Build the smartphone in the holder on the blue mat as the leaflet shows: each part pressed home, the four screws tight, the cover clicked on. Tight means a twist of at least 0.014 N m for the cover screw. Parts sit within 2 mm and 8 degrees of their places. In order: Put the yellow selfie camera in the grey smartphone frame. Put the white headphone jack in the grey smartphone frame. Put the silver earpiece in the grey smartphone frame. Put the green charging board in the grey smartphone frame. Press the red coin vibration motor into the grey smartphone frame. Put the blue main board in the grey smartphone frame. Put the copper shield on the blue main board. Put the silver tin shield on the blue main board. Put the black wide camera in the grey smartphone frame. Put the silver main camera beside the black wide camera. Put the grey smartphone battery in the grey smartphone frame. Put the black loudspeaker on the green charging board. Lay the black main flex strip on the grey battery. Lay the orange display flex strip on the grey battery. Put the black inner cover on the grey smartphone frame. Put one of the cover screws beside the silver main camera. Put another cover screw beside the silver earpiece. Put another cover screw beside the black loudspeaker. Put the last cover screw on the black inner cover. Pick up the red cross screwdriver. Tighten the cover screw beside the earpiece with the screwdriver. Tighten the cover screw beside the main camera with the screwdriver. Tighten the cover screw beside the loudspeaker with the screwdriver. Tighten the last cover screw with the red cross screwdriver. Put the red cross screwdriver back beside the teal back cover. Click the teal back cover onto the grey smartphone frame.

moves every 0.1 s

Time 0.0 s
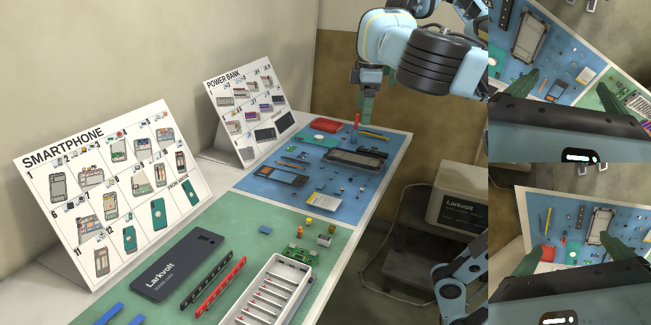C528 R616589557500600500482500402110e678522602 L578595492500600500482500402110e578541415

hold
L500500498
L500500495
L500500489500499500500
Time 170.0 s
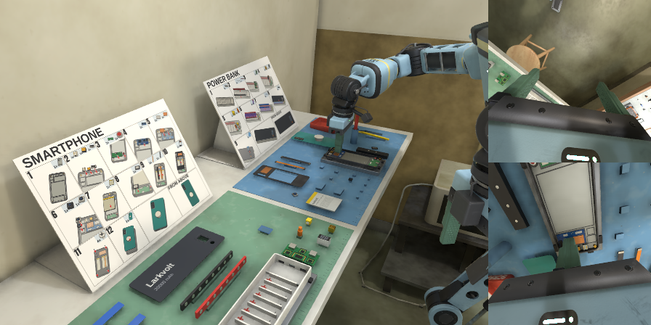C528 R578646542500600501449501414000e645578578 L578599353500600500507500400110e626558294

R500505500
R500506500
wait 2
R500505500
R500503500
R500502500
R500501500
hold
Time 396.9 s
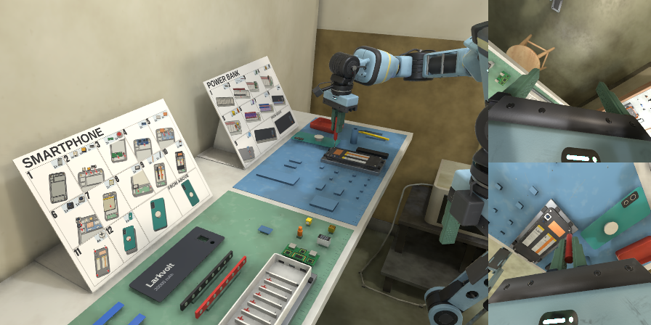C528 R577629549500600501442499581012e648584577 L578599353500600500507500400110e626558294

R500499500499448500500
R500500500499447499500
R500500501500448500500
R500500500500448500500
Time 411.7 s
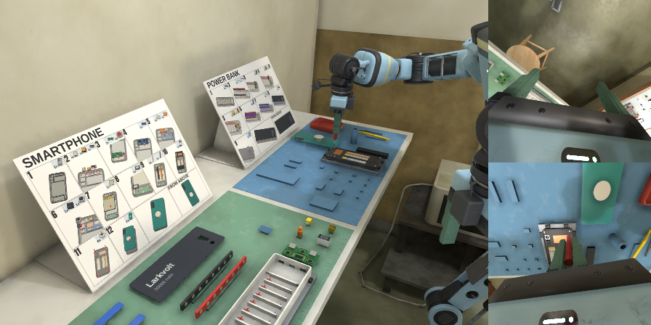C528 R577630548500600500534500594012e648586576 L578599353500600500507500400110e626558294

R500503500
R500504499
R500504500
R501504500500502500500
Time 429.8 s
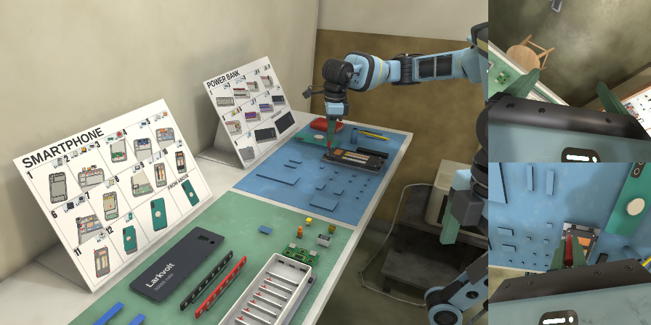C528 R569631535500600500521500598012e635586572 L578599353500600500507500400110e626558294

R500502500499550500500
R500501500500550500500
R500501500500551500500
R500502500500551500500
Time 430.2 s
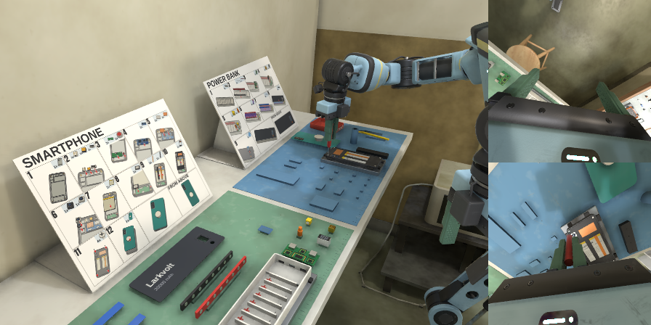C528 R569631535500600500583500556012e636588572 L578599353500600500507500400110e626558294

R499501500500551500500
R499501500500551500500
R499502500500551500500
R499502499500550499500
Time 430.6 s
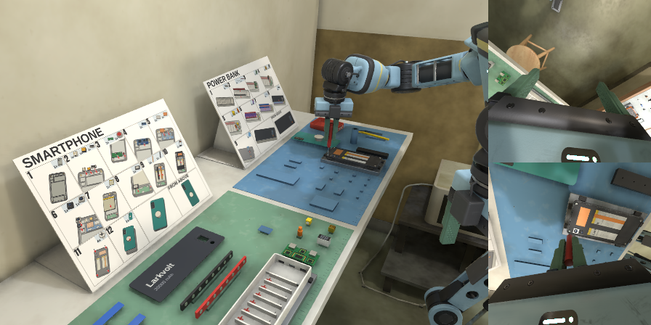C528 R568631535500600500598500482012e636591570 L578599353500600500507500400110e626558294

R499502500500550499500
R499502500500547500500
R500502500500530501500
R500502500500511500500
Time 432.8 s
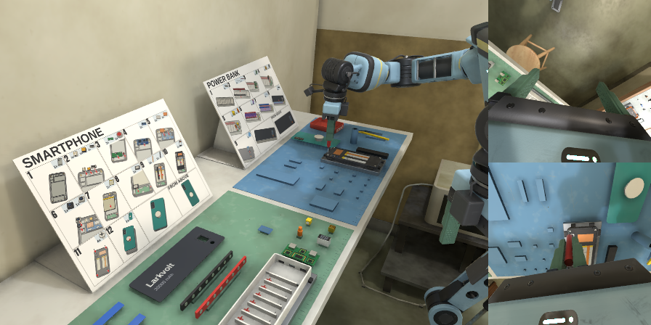C528 R569631535500600500526500597012e635587572 L578599353500600500507500400110e626558294

R500500501500449500500
R500500500500449500500e500492503
R500500500500449500500
R500500501500449500500
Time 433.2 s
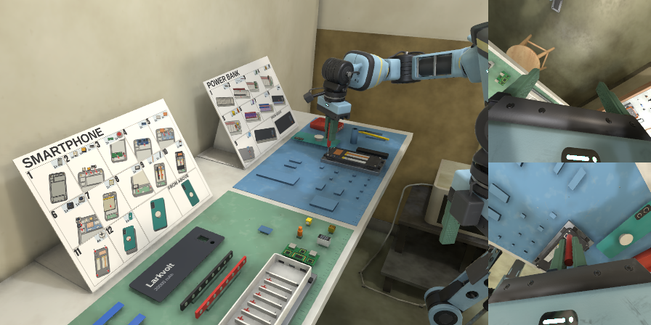C528 R569631535500600501451499587012e635584573 L578599353500600500507500400110e626558294

R500500500499450500500
R500499500499450500500
R500500500500448500500
R500500500500449500500
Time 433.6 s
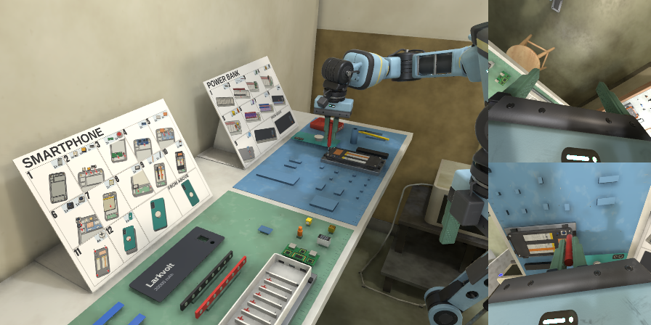C528 R569631535500600500404500529012e635582574 L578599353500600500507500400110e626558294

R499500500500449500500
R499500500500449500500
R500500500500449500500
R500500500500450500500
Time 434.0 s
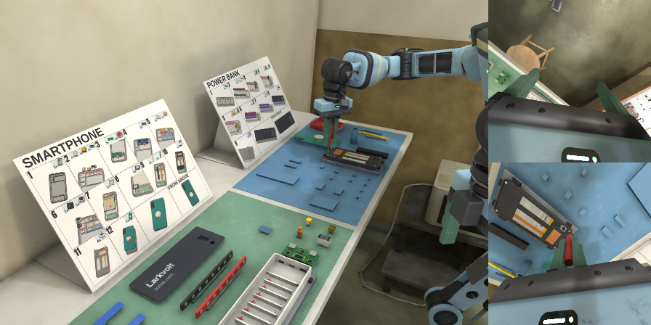C528 R568631535500600500411500454012e635581574 L578599353500600500507500400110e626558294

R500500500500449500500
R500500500500449500500
R500500500500450500500
R500500500500450500500e499493501
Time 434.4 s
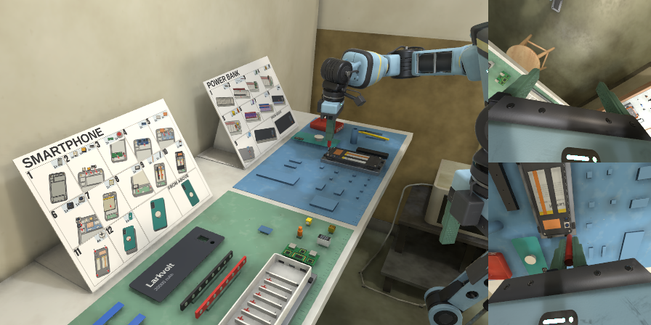C528 R568631535500600500467500406012e635580574 L578599353500600500507500400110e626558294

R500500500500448500500
R499500500500453500500
R500501500500471500500
R500499500500489500500
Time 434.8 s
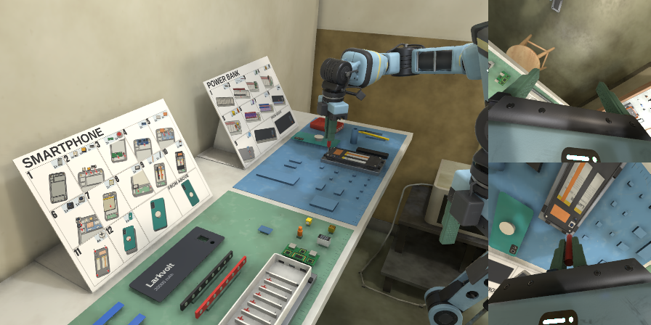C528 R568631535500600500529500404012e634578574 L578599353500600500507500400110e626558294

hold
hold
R500501500
R500502500
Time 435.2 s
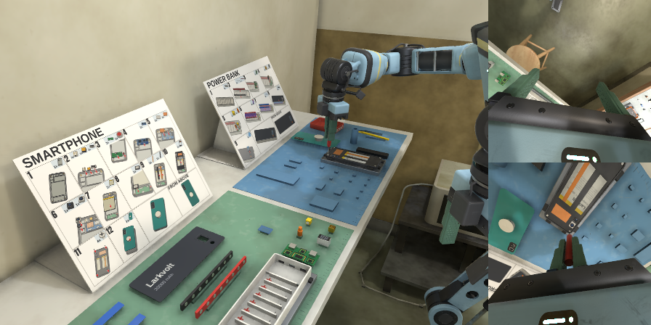C528 R568631535500600500532500405012e634578574 L578599353500600500507500400110e626558294

R500502500
R500501500500504500500
R500501500500521500500
R500501500500540500500
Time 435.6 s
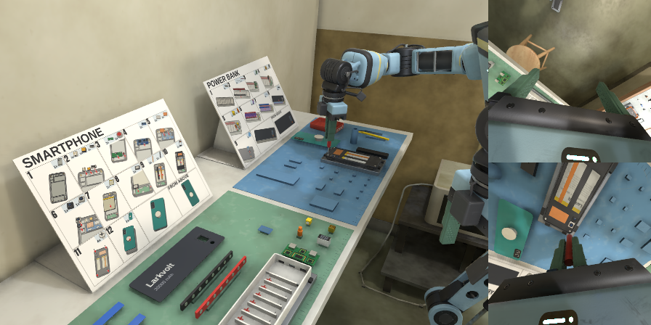C528 R568631535500600500510500401012e634578574 L578599353500600500507500400110e626558294

R500501500500549500500
R500502500500551500500
R500501500500552500500
R500501500500550501500
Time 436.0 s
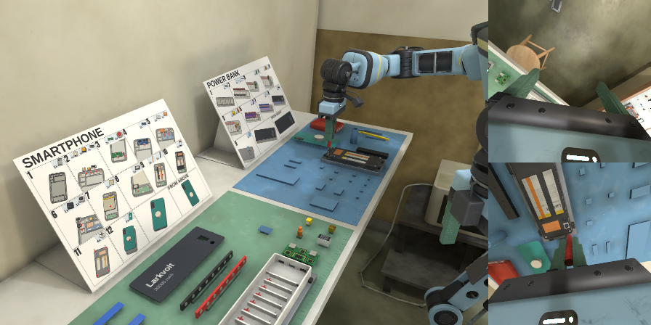C528 R568631535500600500438500421012e635580574 L578599353500600500507500400110e626558294

R500501500500551501500
R500501500500551500500
R499501500500550500500
R500501500500551500500
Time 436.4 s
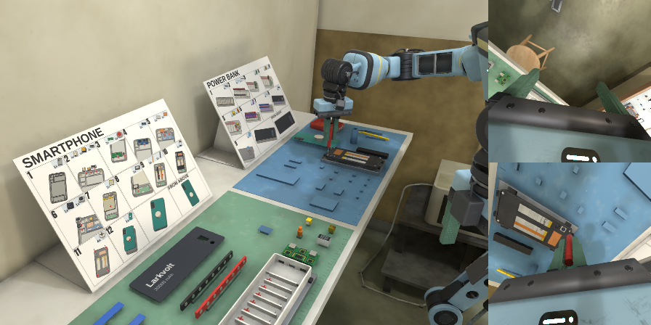C528 R568631535500600500401500486012e635582573 L578599353500600500507500400110e626558294

R500501500500551500500e501501500
R500501499500551500500
R500501499500551500500
R500501499500551500500
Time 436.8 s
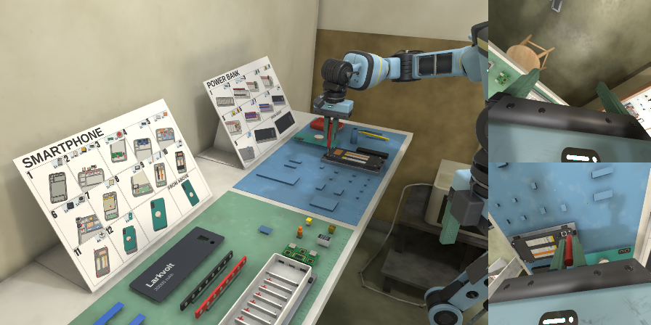C528 R569631535500600500419500559012e635583573 L578599353500600500507500400110e626558294

R501501500500550500500
R501501500500551500500
R500501499500551500500
R500501499500550500500
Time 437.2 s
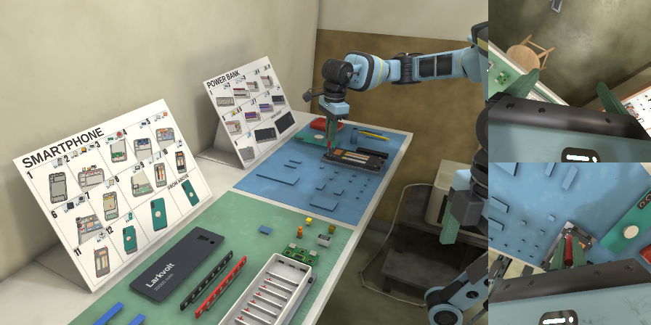C528 R569631535500600500482500598012e636585572 L578599353500600500507500400110e626558294

R500502500500550500500
R501502500500551500500
R501502500500551500500
R501502500500552499500
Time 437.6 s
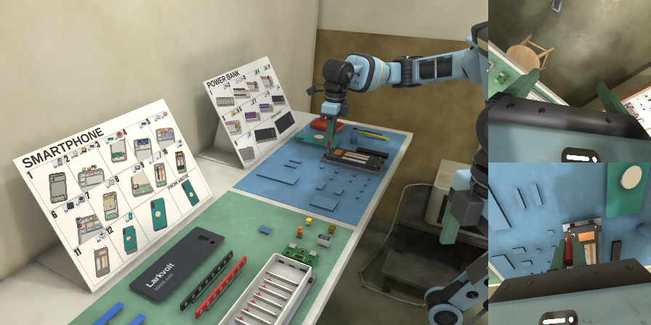C528 R569631535499600500556501583012e636588572 L578599353500600500507500400110e626558294

R500502500500551499500e498504498
R500502500500551499500
R500502500500550499500
R500502500500551500500
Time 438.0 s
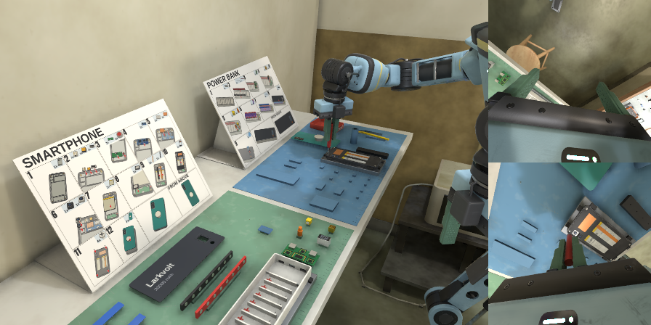C528 R568631535500600500598500521012e635590571 L578599353500600500507500400110e626558294

R500501500500551500500
R499501500500551499500
R499501500500551499500
R500501500500548500500
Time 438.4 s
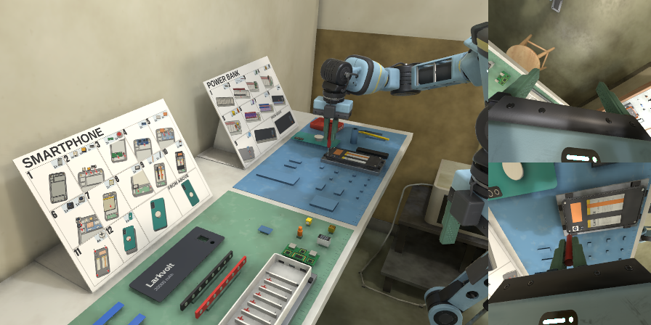C528 R568631535500600500585500447012e635593569 L578599353500600500507500400110e626558294

R500501500500530500500
hold
R500501500500501500500
hold
hold
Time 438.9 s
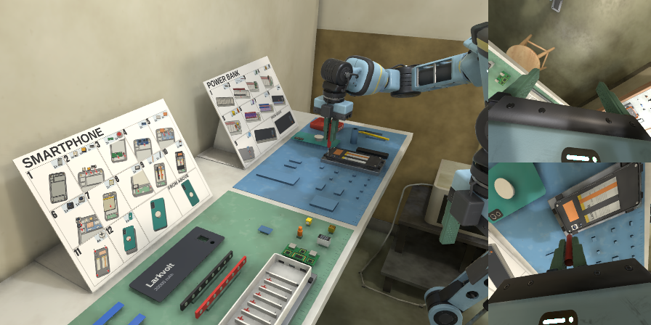C528 R568631535500600500574500433012e635594568 L578599353500600500507500400110e626558294

R500500500
R500499500
R500498500
R500498500500496500500
R500499500500478500500
R500500500500459500500
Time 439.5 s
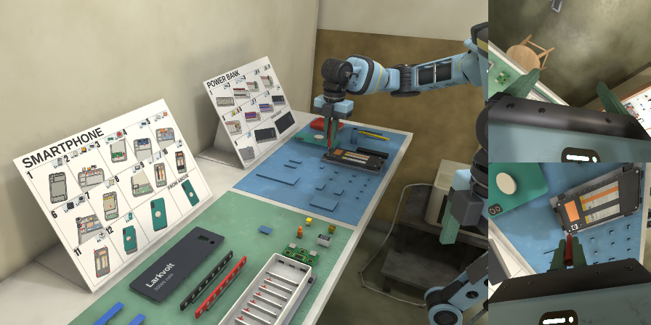C528 R568631535500600500583500444012e635594569 L578599353500600500507500400110e626558294

R500500500500451500500
R500500500500450500500
R500500500500450500500
R500501501500449500500
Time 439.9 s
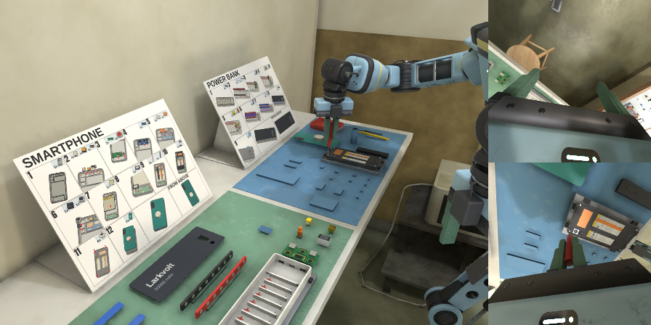C528 R568631535500600500599500516012e635591570 L578599353500600500507500400110e626558294

R500500500500449500500
R501500500500449500500
R500500500499449500500
R500500501499449500500
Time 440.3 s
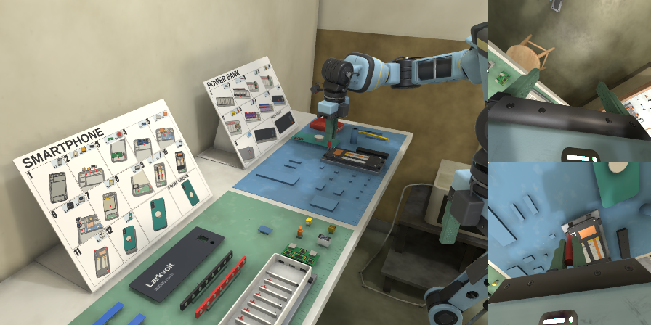C528 R569631535500600500560500580012e635588571 L578599353500600500507500400110e626558294

R500499501500449500500
R501500500500449500500
R500500499500449500500
R500500500500450500500
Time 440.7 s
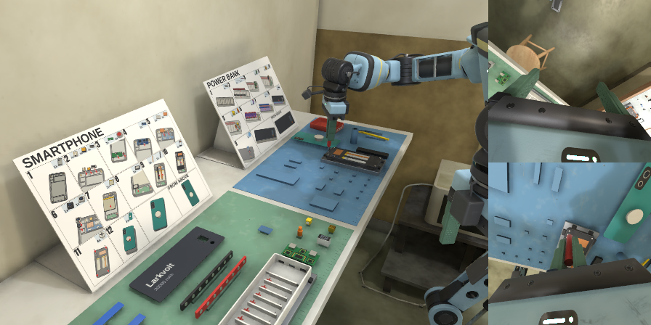C528 R569631535500600500488500599012e635586572 L578599353500600500507500400110e626558294

R500500500500449500500
R500500500500449500500
R500500500500450500500
R499500500499449500500e500492503
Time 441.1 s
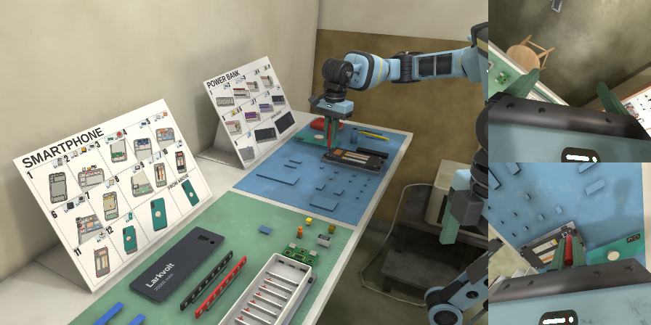C528 R569631535500600501422500563012e635584573 L578599353500600500507500400110e626558294

R499500500499449500500
R499500501500449500500
R499500500500449500500
R500500500500449500500
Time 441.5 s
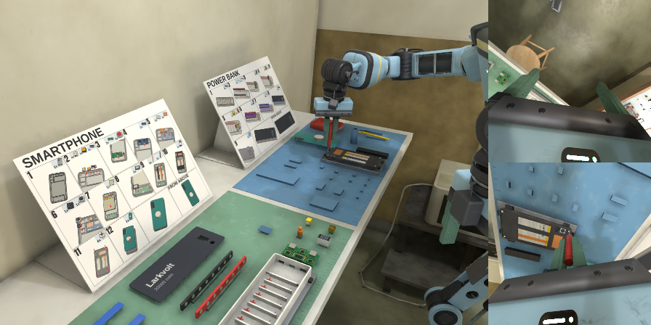C528 R568631535500600500400500491012e635581574 L578599353500600500507500400110e626558294

R500499500500450500500
R500499500500449500500
R500500500500449500500
R500501500500449500500
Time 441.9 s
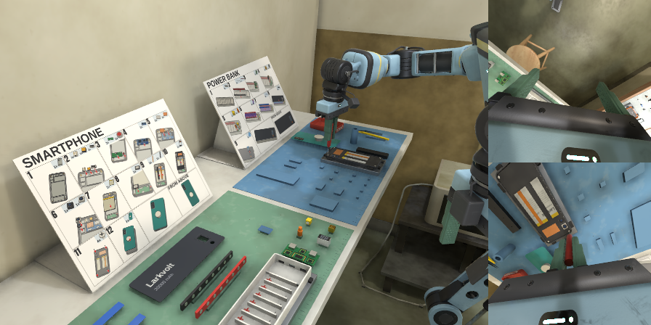C528 R568631535500600500435500424012e635580574 L578599353500600500507500400110e626558294

R500500500500450500500
R500500500500449500500
R500500500500449500500
R501500500500453500500
